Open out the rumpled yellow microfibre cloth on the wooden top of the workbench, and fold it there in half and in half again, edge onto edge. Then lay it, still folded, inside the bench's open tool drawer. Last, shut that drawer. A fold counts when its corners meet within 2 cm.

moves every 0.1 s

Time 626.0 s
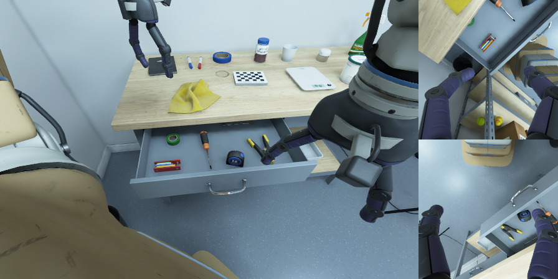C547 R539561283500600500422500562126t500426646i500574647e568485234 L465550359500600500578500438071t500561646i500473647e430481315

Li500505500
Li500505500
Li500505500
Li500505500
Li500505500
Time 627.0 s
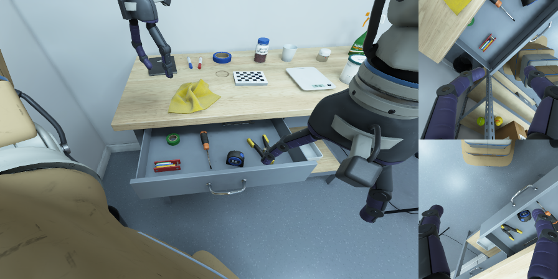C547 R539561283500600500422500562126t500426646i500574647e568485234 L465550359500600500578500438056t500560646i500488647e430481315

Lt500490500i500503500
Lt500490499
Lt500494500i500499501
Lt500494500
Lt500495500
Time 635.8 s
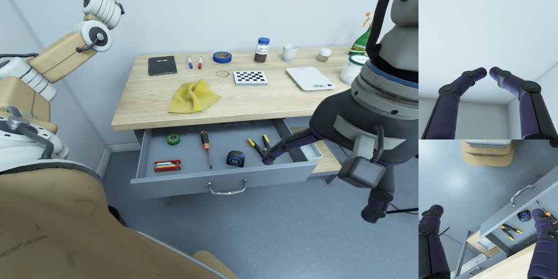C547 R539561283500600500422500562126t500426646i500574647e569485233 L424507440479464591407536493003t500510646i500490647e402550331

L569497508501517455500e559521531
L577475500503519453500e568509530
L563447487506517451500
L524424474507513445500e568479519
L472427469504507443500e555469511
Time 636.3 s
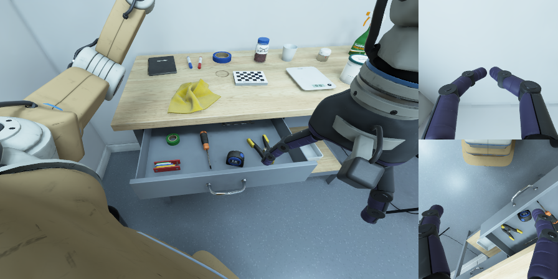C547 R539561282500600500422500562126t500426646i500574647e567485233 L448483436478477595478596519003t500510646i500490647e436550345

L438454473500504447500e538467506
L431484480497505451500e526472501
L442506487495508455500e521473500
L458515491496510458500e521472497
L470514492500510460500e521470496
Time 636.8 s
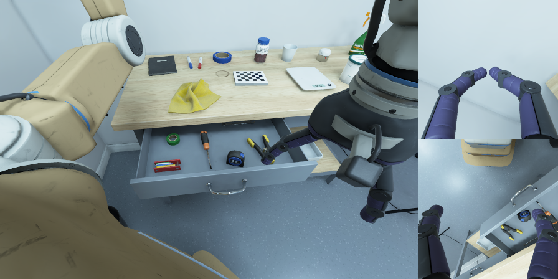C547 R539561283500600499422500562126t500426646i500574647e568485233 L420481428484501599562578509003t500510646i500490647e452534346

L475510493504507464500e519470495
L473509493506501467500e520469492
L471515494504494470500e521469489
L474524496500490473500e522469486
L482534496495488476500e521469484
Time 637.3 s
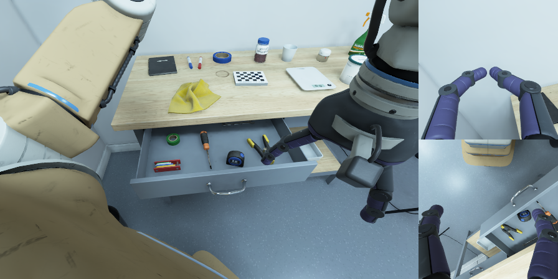C547 R539561283500600500422500562126t500426646i500574647e568485234 L406491427482503598594530516003t500510646i500490647e464518341

L495544497490489478500e520472483
L511552496486492479500e519472481
L527553495482496482500e517473479
L541553493479500485500e515474478
L550547489479504489500e513476478
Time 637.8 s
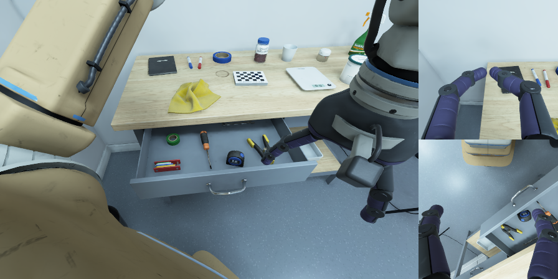C547 R539561283500600500422500562126t500426646i500574647e568485234 L419520425482538591598503518003t500510646i500490647e474503330

L558542485479507491500e511478478
L561537481479509494500e509481479
L561532477480511496500e508483479
L559525474482512497500e506484480
L554520472484512499500e505487482
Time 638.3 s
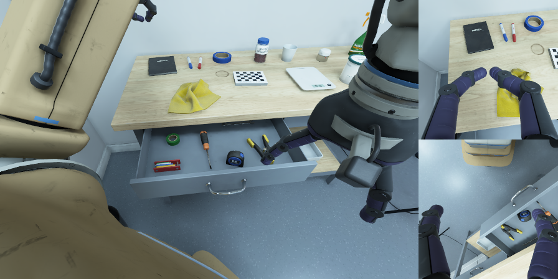C547 R539561283500600500422500562126t500426646i500574647e567485234 L452540414502567574600498500003t500510646i500490647e481492317

L548516471485512501500e504490484
L543512472487512501500e503491486
L536509474489511501500e502492488
L528507477491509502500e501494491
L522505480493507502500e501496493
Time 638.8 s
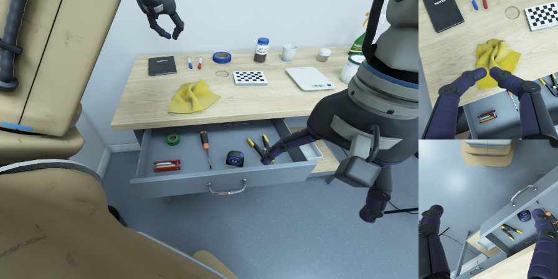C547 R539561283500600500422500562126t500426646i500574647e567485234 L472547400512581557598500480003t500510646i500490647e483487309

L517503484495505501500e501497495
L511501488496504501500e500499498
L505499493e499500501
Le499500502
hold
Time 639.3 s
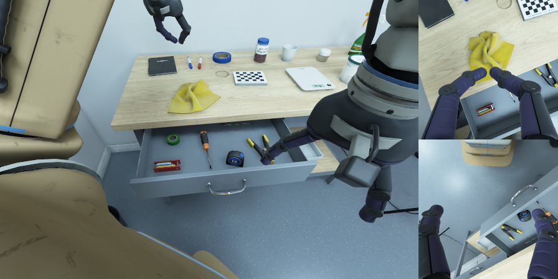C547 R539561283500600500422500562126t500426646i500574647e567485234 L476548396513584553597500476003t500510646i500490647e484486306

hold
hold
R501500498 L501500498
R500504498e502511505 L501504498e505513506
R500511498e504522508 L500511499e508525509
R500519499e504528509 L500518499e509532510
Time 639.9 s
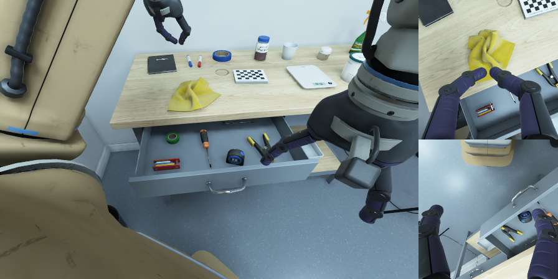C547 R539561283500600500422500562126t500426646i500574647e569486236 L476548396513584553597500476003t500510646i500490647e486488308

R500524499e505531510 L500523499e509534510
R500524498e505531510 L500524498e508533509
R500523497e504529508 L500522498e507531508
R500520497e502525505 L500519498e505529507
R500519498e500522503 L500518498e503528507
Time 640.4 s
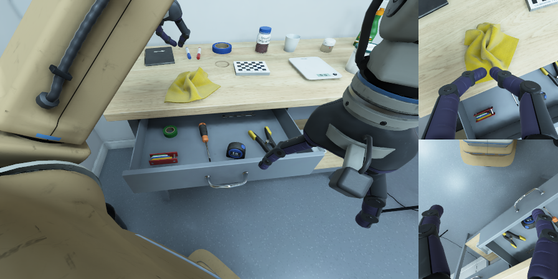C547 R538563282500600500422500562126t500426646i500574647e571490239 L476550395513584553597500476003t500510646i500490647e490493310

R500518499e500521501 L500517498e502527507
R500520498e501522502 L500519498e503529507
R500519498e501521502 L500519498e503528507
R500518498e501520501 L500518498e503527508
R500517498e500519501 L500517498e502528508
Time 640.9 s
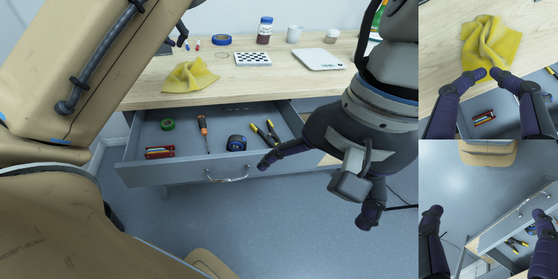C547 R537562281500600500422500562126t500426646i500574647e570490238 L475549394513584553597500476003t500510646i500490647e491497312

R500513498e498517499 L500512498e500523506
R500506498e498510499 L500504499e498512503
L499499498
hold
hold
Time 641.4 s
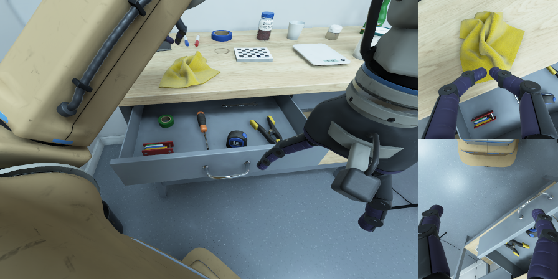C547 R536561280500600500422500562126t500426646i500574647e569490237 L474547393513584553597500476003t500510646i500490647e491498312

hold
hold
Le497494497
Le492484490
Le488478486
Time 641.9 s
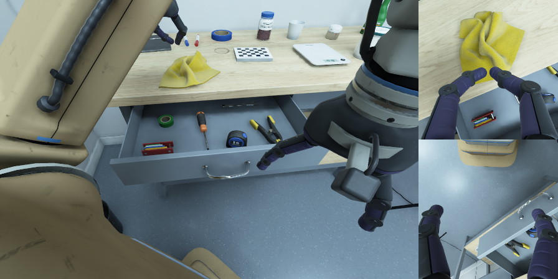C547 R536560280500600500422500562126t500426646i500574647e569490237 L474547393513584553597500476003t500510646i500490647e489495310

Le486478487
Le484479488
Le482479489
Le480480490
Le478482492
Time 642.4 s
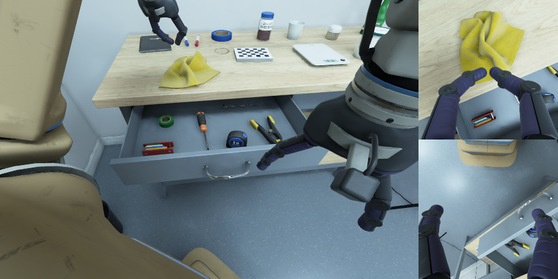C547 R536561280500600500422500562126t500426646i500574647e569490237 L474548394514584553597500475003t500510646i500490647e480483303

Le476484493
Le480489496
hold
hold
hold
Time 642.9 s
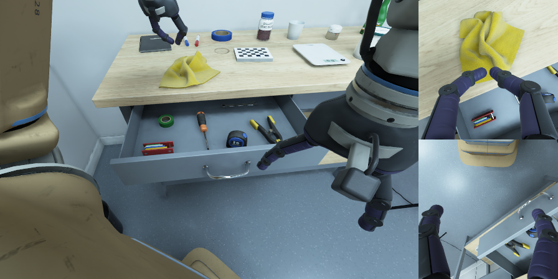C547 R537561280500600500422500562126t500426646i500574647e569490237 L474547393513584553597500476003t500510646i500490647e472477300

L499502505501497498500
L497506512501493497500e506510515
L496509518501489495500e511515520
L496510522502488494500e508516521
L495512524503486493500e502514522
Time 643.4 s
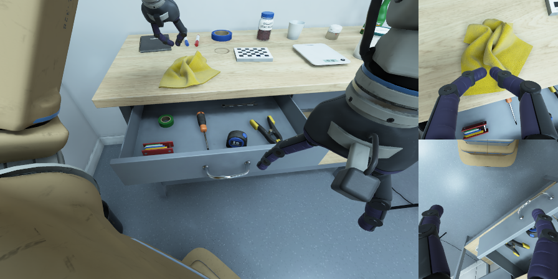C547 R536561280500600500422500562126t500426646i500574647e569490237 L472552403511582556599492493003t500510646i500490647e475482307

L494513525503485493500
L494512526503485493500
L494513526503485493500
L494513526503485493500e502521523
L494513526503485493500e502523523
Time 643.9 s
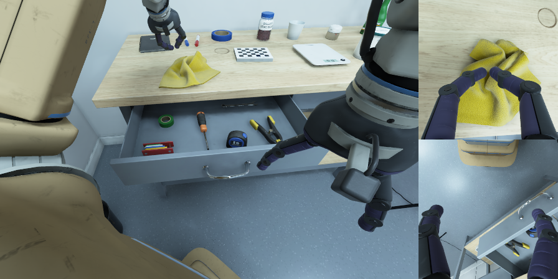C547 R536561280500600500422500562126t500426646i500574647e570490237 L469561418505579561596479520003t500510646i500490647e474490319

L495513526503485493500e501525523
L495514526503485493500e499526523
L495518525503486493500e497527522
L495523523503487494500e498530522
L496527516503491496500e503531518
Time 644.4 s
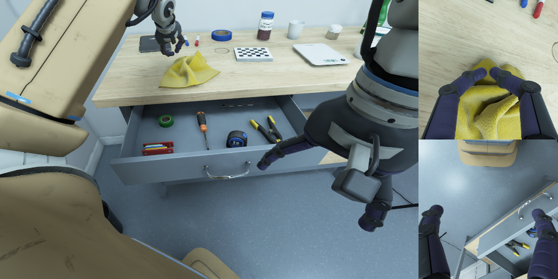C547 R536561280500600500422500562126t500426646i500574647e570490237 L466572432498576565584466543003t500510646i500490647e473504330

L498528508502495497500e505528513
L499524503
L499517500501499500500
L500508498
hold
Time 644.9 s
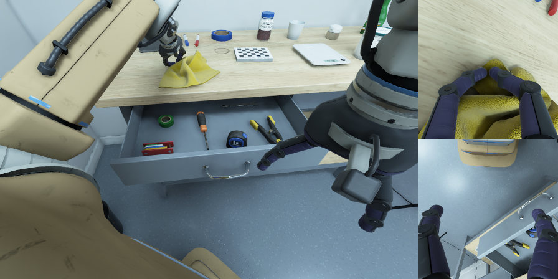C547 R536561280500600500422500562126t500426646i500574647e570490237 L466582434497575566582464545003t500510646i500491647e475513334

hold
hold
L500500498
L500502498
L501503498
L500497498
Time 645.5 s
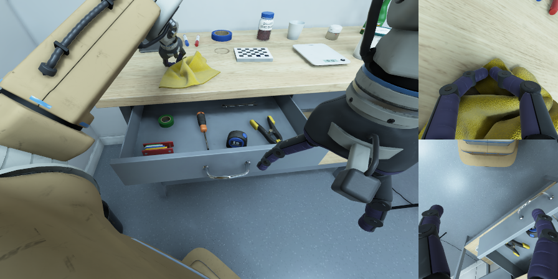C547 R537561280500600500422500562126t500426646i500574647e570490237 L466582434497575566582464545001t500510646i500492646e476513334

Li500497501
L500498499
Li500497501
L500498498
hold
Li500497502
hold
L497499498i500497502
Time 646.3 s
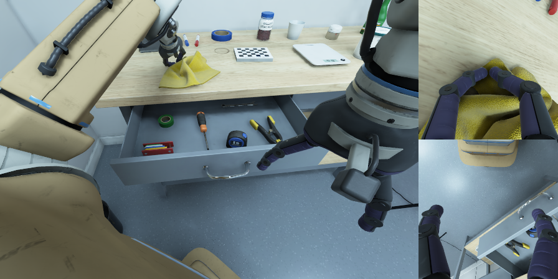C547 R536561280500600500422500562126t500426646i500574647e569490237 L466582434497575566582464545002t500510646i500491647e475513334

L488499501
L480499503i500496501
L476500504
L475499503
L475498503i500494502
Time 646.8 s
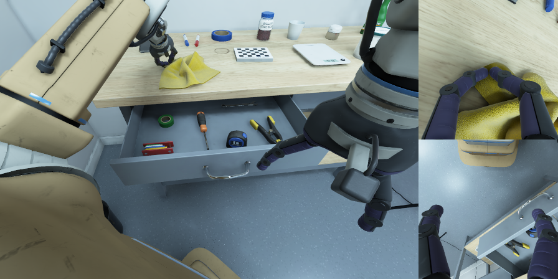C547 R536561280500600500422500562126t500426646i500574647e569490237 L456582436497575566582465545001t500510646i500493646e469514337

L475498504
L476499504500500499500
L476499504
L475499504i500494502
L475499503
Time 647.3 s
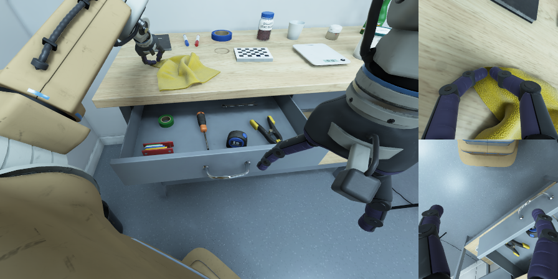C547 R537561280500600500422500562126t500426646i500574647e570490237 L443582440497576565582464545002t500510646i500491646e459515341

L475499503
L476499503
L475499504i500493502
L475499504
L476499503
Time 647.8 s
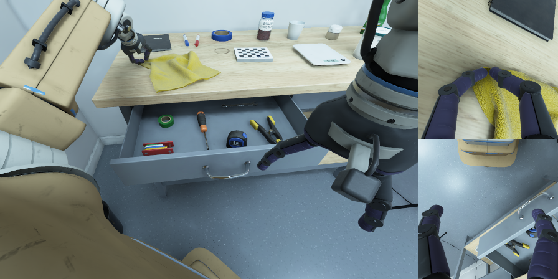C547 R537561280500600500422500562126t500426646i500574647e570490237 L429582442497576565582464545002t500510646i500491646e447519343

L475499503i500493503
L475499503
L477499503
L480499503
L485499501
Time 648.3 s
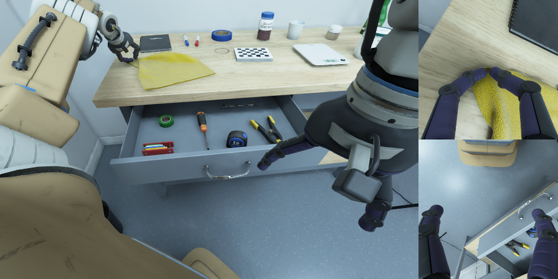C547 R537561280500600500422500562126t500426646i500574647e570490237 L417582445497576565582464545002t500510646i500491646e432527344

L491499499
hold
hold
hold
hold
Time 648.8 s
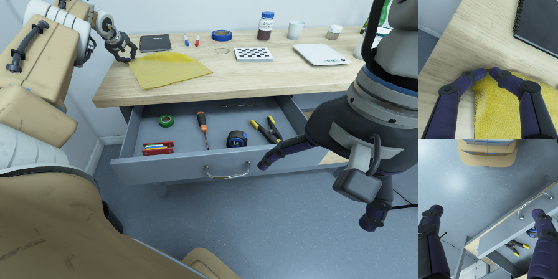C547 R537561280500600500422500562126t500426646i500574647e570490237 L415582446497576565582464545003t500510646i500491647e429529343

L501485496
L504472495500501501500
L516467489499506503500i500499500
L527466481498510506500i500504499
L533470475497513507500i500505498
